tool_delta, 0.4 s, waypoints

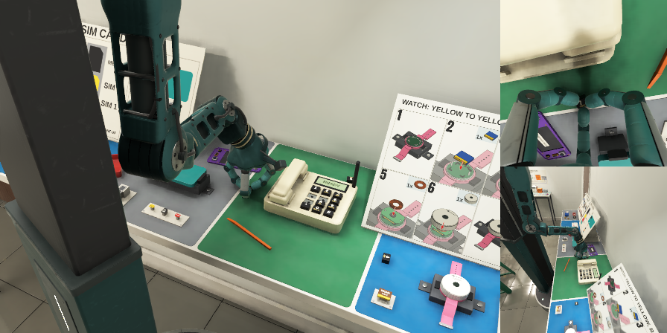R -4 727 851, 0 100 0, -93 0 -38, 14, tips 0 -17 136, 10 6 135, -15 9 136. Base. Camera 734, 0 61 79, 100 0 0

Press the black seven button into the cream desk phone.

R501499477500500505487t500505496i496498498m508494494 B500500500
